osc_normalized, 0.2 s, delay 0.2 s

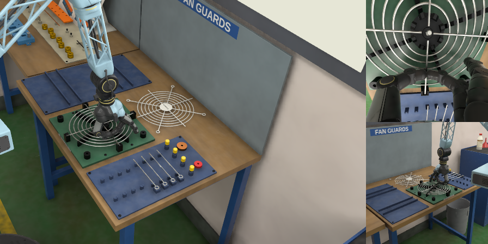R 585 -48 34, 10 -2 -99, 99 -12 10, 0, tips 0 -13 158, 30 96 175, 0 8 160, -30 95 176. Camera -142 -1101 1164, 57 53 -63, 74 -67 11

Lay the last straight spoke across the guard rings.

[0.000, 0.000, 0.076, 0.000, 0.000, 0.000, 0.79, 0.000, -0.040, 0.000, 0.000, 0.095, -0.052, 0.000, 0.046, 0.000, 0.000, 0.119, -0.069]
